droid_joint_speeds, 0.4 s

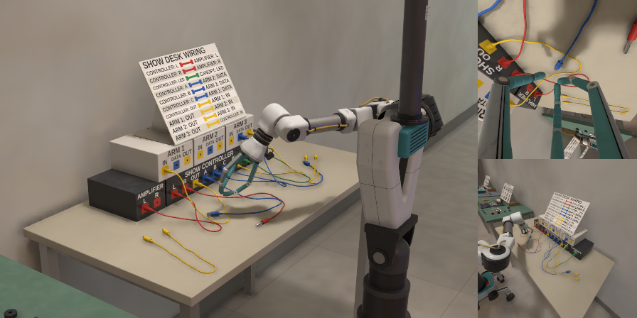R joints 65 54 -76 123 57 -61 -62, 612 -103 90, 42 38 -82, -68 74 0, 20, tips 0 -36 200, 6 3 200, -6 3 200. Torso joints 351. Base. Camera -568 1484 940, 54 -76 -35, -81 -58 1

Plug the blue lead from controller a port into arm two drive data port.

[0.00, -0.01, 0.00, 0.00, 0.00, 0.00, 0.00, 0.89, 0.000, 0.000, 0.000, 0.000, 0.000, 0.000, 0.000, 0.000, 0.000, 0.000, 0.000, 0.000, 0.000]
